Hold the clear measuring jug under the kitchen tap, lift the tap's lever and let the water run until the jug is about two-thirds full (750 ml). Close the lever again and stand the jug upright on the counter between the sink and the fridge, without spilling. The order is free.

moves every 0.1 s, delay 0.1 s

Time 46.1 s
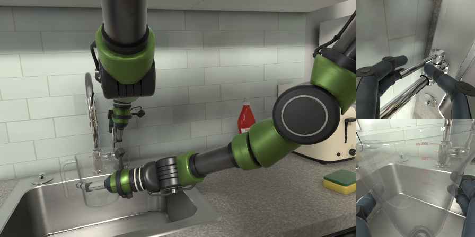C510 R439571424426518565566499575103t500440646i512561647m488560647e556519360 L439551476462572558523568430026t500522645i512479647m488479646e476496371

L508499479
L509501475m500502500
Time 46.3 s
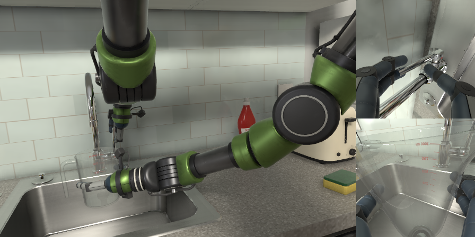C510 R439571424426518565566500575103t500440646i512561647m488560647e556519360 L440551474462572558523568431028t500522645i512479647m488476647e477498370

R502498498 L511503472m500505499
L511506471m500506499
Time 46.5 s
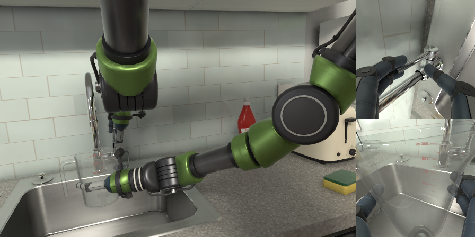C510 R439571424426518565566499575103t500440646i512561647m488560647e556519360 L441551471462572558523568431029t500522645i512478647m488474648e478502367

L511509471m500508498
L510511473m500509498
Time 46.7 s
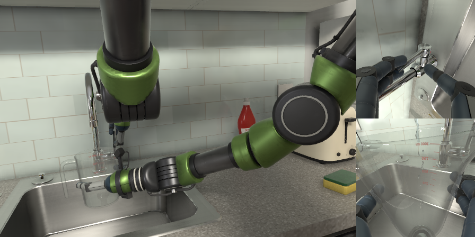C510 R439571424426518565566499575103t500440646i512561647m488560647e557519360 L443552465462572558523568431029t500522645i512478647m488474648e479508361

L509511478i500502499m500510497
L507510483m500511497
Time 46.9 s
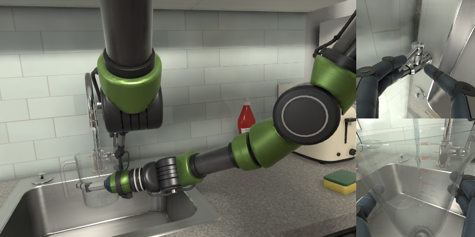C510 R439571424426518565566499575103t500440646i512561647m488560647e557519360 L444554463462572558523568431029t500522645i512478647m488474648e480510359

Lm500512497
hold
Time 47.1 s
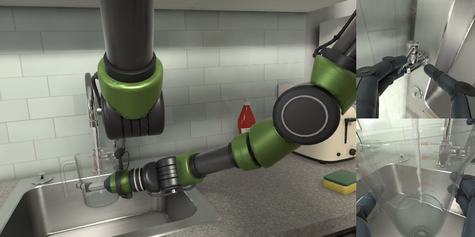C510 R439571424426518565566499575103t500440646i512561647m488560647e556519360 L444555460462572558523568431028t500522645i512479646m488476647e480512356

Lm500511497
Rt500533500i500475502
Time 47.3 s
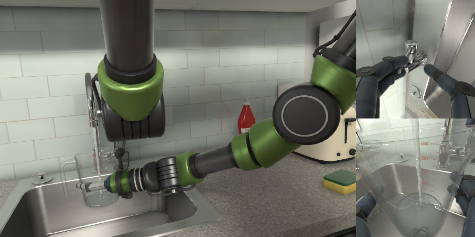C510 R439571424427518565566499575103t500440646i512561647m488560647e556519360 L445556460462572558523568431026t500522645i512479646m488477647e481513355

L503501498m500510497
Lm500510497
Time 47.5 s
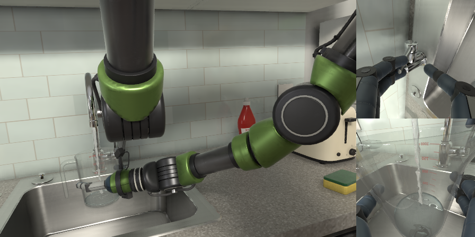C510 R439571424427518565566499575103t500440646i512561647m488560647e556519360 L444556460462572558523568431026t500522645i512480646m488478647e481513355

hold
Li500500501
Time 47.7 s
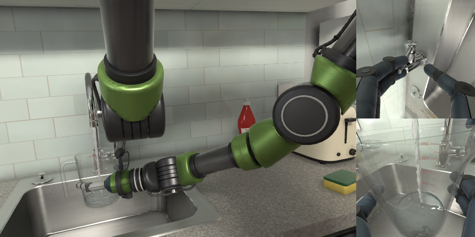C510 R439571424427518565566499575103t500440646i512561647m488560647e556519360 L444556460462572558523568431026t500522645i512480646m488479647e481513355

hold
hold
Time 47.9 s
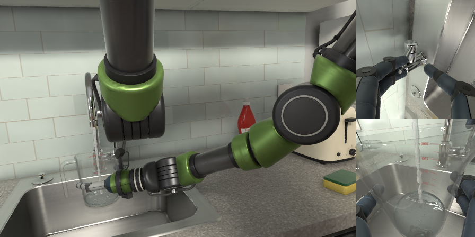C510 R439571424427518565566499575103t500440646i512561647m488560647e556519360 L444556460462572558523568431025t500522645i512480646m488479647e481513355

hold
Li500499500
